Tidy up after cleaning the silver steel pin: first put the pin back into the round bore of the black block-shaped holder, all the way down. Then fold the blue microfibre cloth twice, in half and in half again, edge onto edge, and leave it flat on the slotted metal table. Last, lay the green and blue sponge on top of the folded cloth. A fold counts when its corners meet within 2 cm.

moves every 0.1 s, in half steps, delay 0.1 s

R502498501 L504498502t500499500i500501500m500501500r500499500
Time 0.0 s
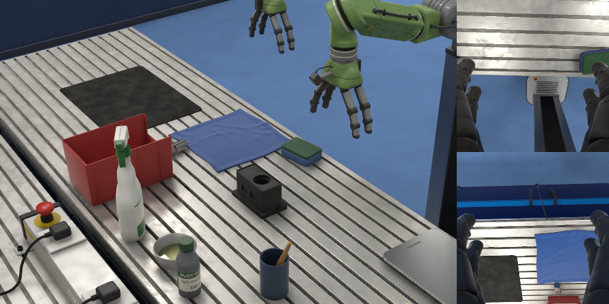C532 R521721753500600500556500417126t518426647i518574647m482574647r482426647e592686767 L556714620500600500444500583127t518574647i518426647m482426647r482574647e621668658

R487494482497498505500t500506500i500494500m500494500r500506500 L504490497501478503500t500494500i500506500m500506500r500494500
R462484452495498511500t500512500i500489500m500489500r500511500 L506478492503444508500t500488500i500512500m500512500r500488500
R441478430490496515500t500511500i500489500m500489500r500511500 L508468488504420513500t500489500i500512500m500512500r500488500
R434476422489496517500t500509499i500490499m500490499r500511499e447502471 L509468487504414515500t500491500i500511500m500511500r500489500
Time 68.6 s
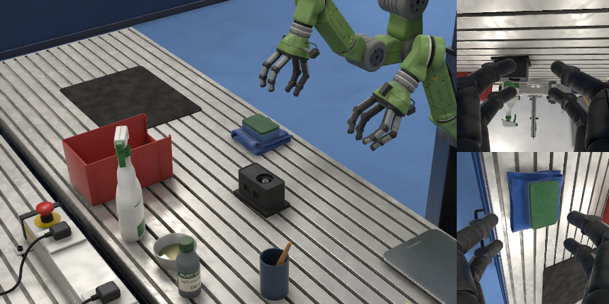C532 R526735702465590473427456448078t518453647i518547647m482547647r482453647e592733752 L572735633438571465549500413040t518528647i518472647m482472647r482528647e646756674

R506498501
hold
hold
hold
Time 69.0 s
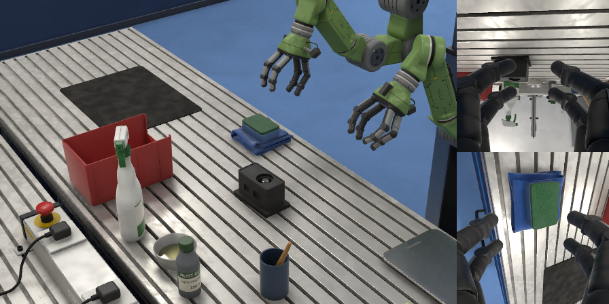C532 R526735702465590473427456448078t518453647i518547647m482547647r482453647e592733752 L572735633438571465549500413040t518528647i518472647m482472647r482528647e646756674

hold
hold
hold
hold
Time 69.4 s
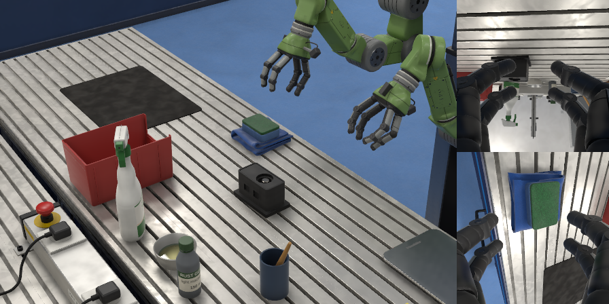C532 R526735702465590473427456448078t518453647i518547647m482547647r482453647e592733752 L572735633438571465549500413040t518528647i518472647m482472647r482528647e646756674

hold
hold
hold
hold
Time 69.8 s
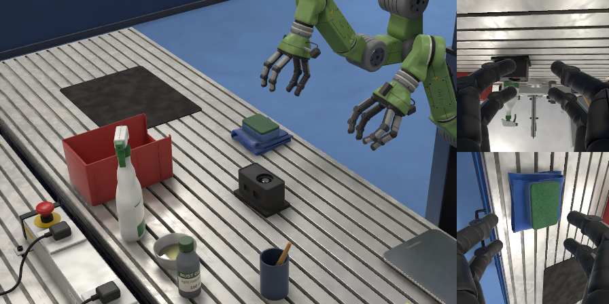C532 R526735702465590473427456448078t518453647i518547647m482547647r482453647e592733752 L572735633438571465549500413040t518528647i518472647m482472647r482528647e646756674

done
